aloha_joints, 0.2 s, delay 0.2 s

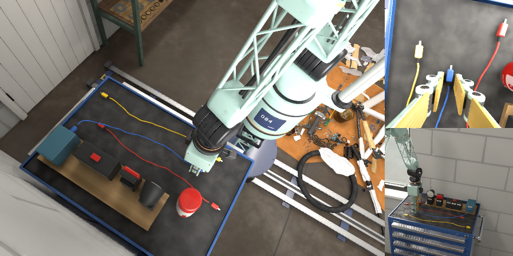R joints 19 27 130 1 23 -112, 558 -178 988, 0 1 -100, 100 4 0, 24. Torso joints 155. Camera 832 -154 1825, -42 -12 -90, -49 86 12
[0.328, 0.469, 2.275, 0.014, 0.398, -1.950, 0.14, 0.155]

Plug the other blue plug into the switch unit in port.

[0.329, 0.470, 2.272, 0.015, 0.401, -1.951, 0.00, 0.155]
